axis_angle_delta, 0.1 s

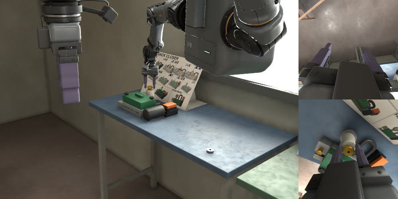R -22 -850 942, 0 0 -100, -92 40 0, 40. L 541 374 1353, 0 0 -100, 0 -100 0, 94. Base. Camera 587 1011 1550, -29 -90 -33, -95 31 1

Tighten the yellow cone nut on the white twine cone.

right position: 0.0 0.1 0.0; rotation: 0.27 0.09 -0.96 0.1; gripper: 0.0
left position: 0.0 0.0 0.0
base: 0.0 0.0 0.0
